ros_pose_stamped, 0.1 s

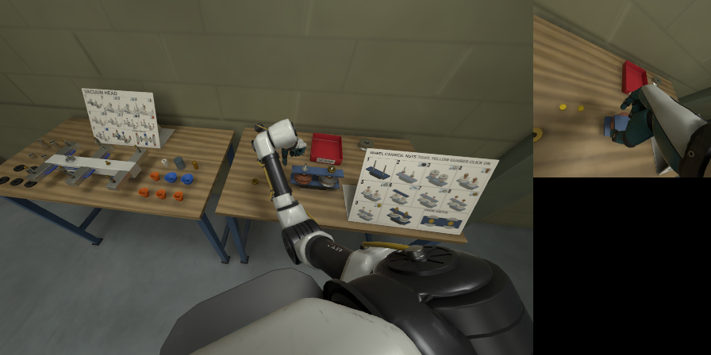R 534 -321 163, 0 0 -100, 59 -81 0, 29, tips 15 17 124, 15 77 126, 7 43 74, -10 40 66, -21 39 59. Base. Head -22 50. Camera 64 -32 692, 59 -24 -77, -37 -93 0
pose: {position: {x: 0.5343, y: -0.3206, z: 0.1634}, orientation: {x: -0.951, y: -0.309, z: -0.003, w: 0.001}}
gripper: {position: 0.0286}
thumb: {thumb_x: 0.0152, thumb_y: 0.0165, thumb_z: 0.1243}
index: {index_x: 0.0150, index_y: 0.0771, index_z: 0.1257}
middle: {middle_x: 0.0066, middle_y: 0.0432, middle_z: 0.0738}
ring: {ring_x: -0.0097, ring_y: 0.0400, ring_z: 0.0661}
little: {little_x: -0.0214, little_y: 0.0389, little_z: 0.0594}
base: {forward: 0.0000, left: 0.0000, turn_left: 0.000}
head: {pan: -0.384, tilt: 0.872}

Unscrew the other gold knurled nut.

pose: {position: {x: 0.5177, y: -0.3547, z: 0.1664}, orientation: {x: -0.971, y: -0.238, z: -0.003, w: 0.002}}
gripper: {position: 0.0288}
thumb: {thumb_x: 0.0153, thumb_y: 0.0166, thumb_z: 0.1243}
index: {index_x: 0.0150, index_y: 0.0769, index_z: 0.1256}
middle: {middle_x: 0.0066, middle_y: 0.0439, middle_z: 0.0732}
ring: {ring_x: -0.0098, ring_y: 0.0401, ring_z: 0.0662}
little: {little_x: -0.0213, little_y: 0.0388, little_z: 0.0594}
base: {forward: 0.0001, left: -0.0002, turn_left: 0.000}
